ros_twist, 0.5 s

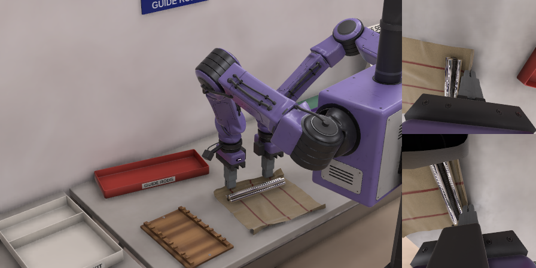R 442 -54 831, 0 1 -100, 96 -28 0, 2. L 481 76 833, 0 0 -100, 96 -28 0, 2. Base. Camera -582 1209 1815, 64 -61 -46, -70 -72 -2

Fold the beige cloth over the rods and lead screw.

right_twist: {linear: {x: -0.014, y: 0.004, z: 0.018}, angular: {x: 0.00, y: 0.00, z: 0.00}}
right_gripper: {position: 0.000}
left_twist: {linear: {x: -0.016, y: 0.005, z: 0.019}, angular: {x: 0.00, y: 0.00, z: 0.00}}
left_gripper: {position: 0.000}
cmd_vel: {linear: {x: 0.000, y: 0.000}, angular: {z: 0.000}}
